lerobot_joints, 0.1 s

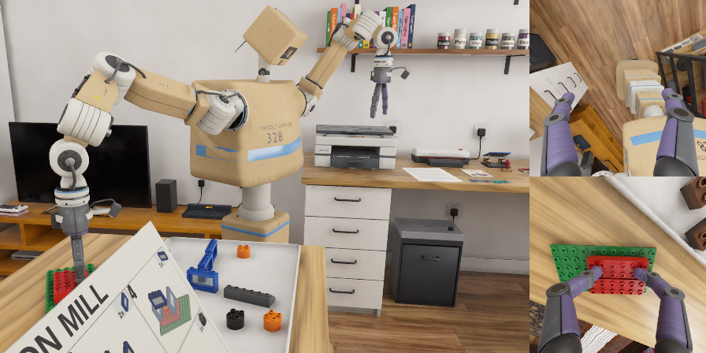R joints 49 121 -85 79 -60 27 91, 25 -722 40, 0 0 -100, 82 -57 0, 46, tips 0 -31 145, 0 31 145. L joints 155 20 -120 96 -84 57 -117, 343 226 305, 0 0 -100, 0 -100 0, 126, tips 0 75 146, 0 -74 147. Torso joints 431. Base. Camera 731 -1225 437, -48 84 -24, 87 50 1
{"right_j1.pos": 49.2, "right_j2.pos": 121.1, "right_j3.pos": -85.3, "right_j4.pos": 78.8, "right_j5.pos": -60.0, "right_j6.pos": 26.6, "right_j7.pos": 91.0, "right_grip.pos": 36, "right_thumb_x.pos": 0.0, "right_thumb_y.pos": -30.8, "right_thumb_z.pos": 144.7, "right_index_x.pos": 0.0, "right_index_y.pos": 31.5, "right_index_z.pos": 145.0, "left_j1.pos": 155.5, "left_j2.pos": 19.8, "left_j3.pos": -120.4, "left_j4.pos": 96.3, "left_j5.pos": -83.6, "left_j6.pos": 56.9, "left_j7.pos": -116.9, "left_grip.pos": 100, "left_thumb_x.pos": 0.0, "left_thumb_y.pos": 74.6, "left_thumb_z.pos": 146.0, "left_index_x.pos": 0.0, "left_index_y.pos": -74.1, "left_index_z.pos": 146.5, "t1.pos": 430.5, "forward.pos": 0.0, "left.pos": 0.0, "turn_left.pos": 0.0}

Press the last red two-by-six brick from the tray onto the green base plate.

{"right_j1.pos": 49.7, "right_j2.pos": 120.9, "right_j3.pos": -86.3, "right_j4.pos": 79.1, "right_j5.pos": -59.4, "right_j6.pos": 26.2, "right_j7.pos": 91.3, "right_grip.pos": 42, "right_thumb_x.pos": 0.0, "right_thumb_y.pos": -35.2, "right_thumb_z.pos": 146.7, "right_index_x.pos": 0.0, "right_index_y.pos": 33.6, "right_index_z.pos": 148.0, "left_j1.pos": 155.7, "left_j2.pos": 19.5, "left_j3.pos": -120.4, "left_j4.pos": 96.0, "left_j5.pos": -83.8, "left_j6.pos": 57.2, "left_j7.pos": -117.1, "left_grip.pos": 100, "left_thumb_x.pos": 0.0, "left_thumb_y.pos": 74.6, "left_thumb_z.pos": 146.0, "left_index_x.pos": 0.0, "left_index_y.pos": -74.1, "left_index_z.pos": 146.5, "t1.pos": 429.7, "forward.pos": 0.0, "left.pos": 0.0, "turn_left.pos": 0.0}
